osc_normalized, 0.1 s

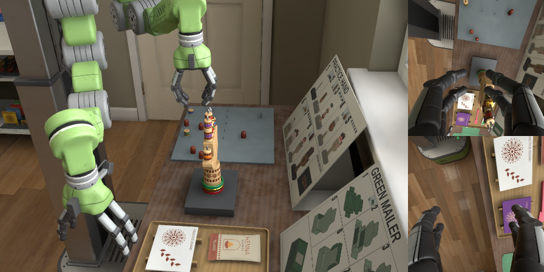R 201 -564 135, 0 1 -100, 98 -20 -1, 126, tips 18 -74 147, 18 74 147, -18 74 147, -18 -74 147. L 354 -180 261, 1 -1 -100, 99 13 0, 33, tips 19 24 146, 18 -24 147, -18 -24 147, -18 24 147. Base. Camera 533 -1164 771, -14 84 -53, 99 13 -5

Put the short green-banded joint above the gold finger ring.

[0.000, 0.000, 0.000, 0.000, 0.000, 0.000, -1.00, 0.000, 0.000, 0.000, 0.000, 0.000, 0.000, 0.000, 0.000, 0.000, 0.000, 0.000, 0.000, -0.040, 0.105, -0.092, 0.002, 0.001, 0.042, 0.48, 0.000, 0.000, 0.000, 0.000, 0.000, 0.000, 0.000, 0.000, 0.000, 0.000, 0.000, 0.000, 0.000, 0.000, 0.000]
